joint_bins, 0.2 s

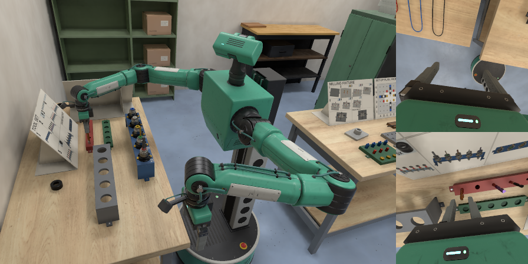R joints 84 39 -88 68 -93 87 -151, 727 -321 126, -1 1 -100, 0 -100 -1, 30. L joints 9 99 3 108 103 -98 19, 437 548 306, 0 0 -100, 0 -100 0, 110. Torso joints 630. Base. Camera 640 980 960, -33 -76 -56, -94 34 9

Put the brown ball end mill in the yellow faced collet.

127 128 128 128 127 127 129 70 128 128 128 128 128 128 128 255 128 128 128 128
